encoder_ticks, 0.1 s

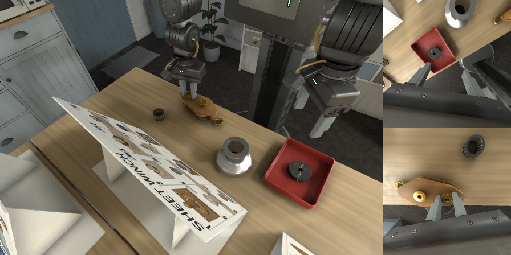R joints 101 6 -107 106 -72 6 167, 455 -44 58, 1 0 -100, 38 -93 0, 26. L joints 129 48 -121 131 -73 19 131, 410 318 173, 0 0 -100, -61 -79 1, 76. Torso joints 723. Base. Camera 795 388 546, -39 -50 -78, -73 68 -8
3194,2115,836,3255,1225,2114,3951,26,3515,2592,673,3535,1218,2263,3538,76,723,0,0,2048

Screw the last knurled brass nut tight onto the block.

3205,2111,822,3258,1240,2120,3957,42,3516,2592,673,3535,1218,2264,3538,76,723,0,0,2048
